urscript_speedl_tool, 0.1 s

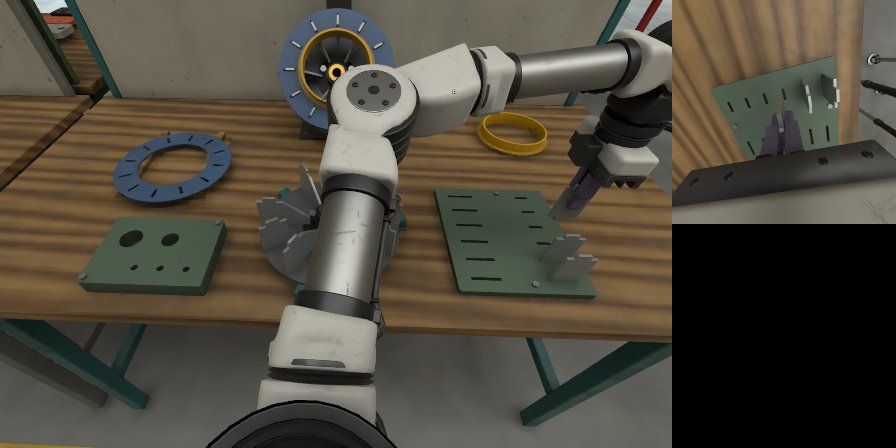R 390 372 398, 0 100 1, -5 1 -100, 5. Base. Camera 500, 0 73 68, 100 0 0

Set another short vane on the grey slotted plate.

speedl(in_tool([-0.114, 0.033, -0.106, 0.00, -0.04, 0.57]), a=5)
rq_move(255)
set_base([0.000, 0.000, 0.00])
